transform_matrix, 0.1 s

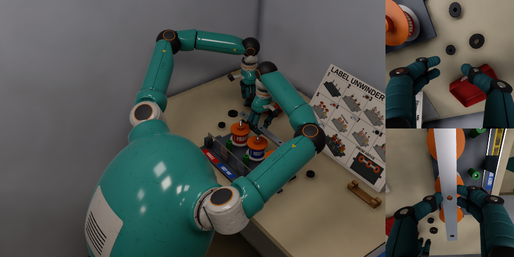R 452 96 1009, 0 1 -100, -100 -5 0, 17, tips 0 -18 144, 12 16 146, -12 16 146. L 541 305 975, -1 0 -100, 30 96 0, 34, tips 0 28 145, 12 -23 146, -12 -24 146. Base. Camera -437 -959 2104, 39 68 -63, 86 -51 -2
right matrix: 0.048 -0.999 -0.002 0.452 -0.999 -0.048 0.006 0.096 -0.006 0.002 -1.000 1.009; gripper: 0.017; thumb: 0.000 -0.018 0.144; index: 0.012 0.016 0.146; middle: -0.012 0.016 0.146
left matrix: -0.955 0.296 -0.009 0.541 0.296 0.955 0.004 0.305 0.010 0.001 -1.000 0.975; gripper: 0.034; thumb: 0.000 0.028 0.145; index: 0.012 -0.023 0.146; middle: -0.012 -0.024 0.146
base: 0.000 0.000 0.000

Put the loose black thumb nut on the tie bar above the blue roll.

right matrix: 0.050 -0.999 0.003 0.456 -0.999 -0.050 0.014 0.109 -0.014 -0.004 -1.000 0.994; gripper: 0.002; thumb: 0.000 0.016 0.125; index: 0.012 -0.012 0.132; middle: -0.012 -0.012 0.131
left matrix: -0.997 0.082 -0.010 0.541 0.082 0.997 0.001 0.308 0.010 0.001 -1.000 0.935; gripper: 0.032; thumb: 0.000 0.028 0.146; index: 0.012 -0.026 0.147; middle: -0.012 -0.027 0.147
